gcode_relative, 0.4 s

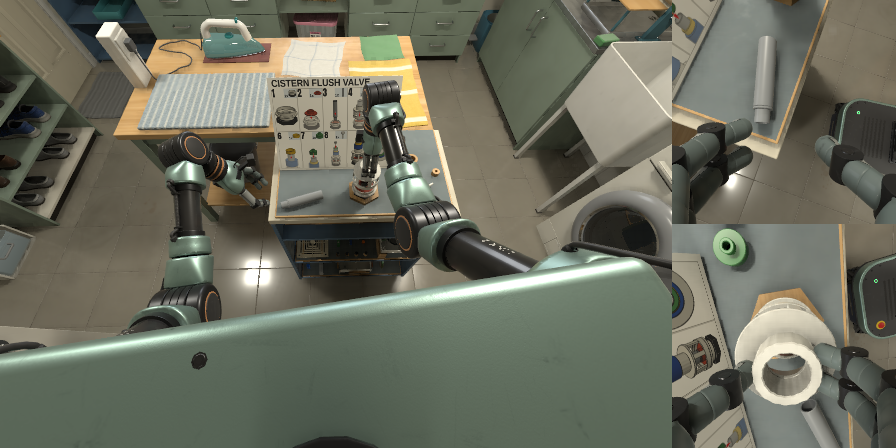R 602 -183 1021, 1 0 -100, -97 23 -1, 40, tips 0 -28 144, 12 29 146, -12 29 146. L 538 137 1035, 8 -46 -88, -99 -17 0, 46, tips 0 32 146, 12 -32 147, -12 -31 147. Base. Camera 116 -9 1659, 43 -7 -90, -15 -99 0

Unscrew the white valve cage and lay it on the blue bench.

T1 G91 G1 X-5.1 Y-13.3 Z-0.3 A0.0 B0.0 C-1.0 S24.7
T2 G91 G1 X0.0 Y0.0 Z0.0 A0.0 B0.0 C0.0 S45.9
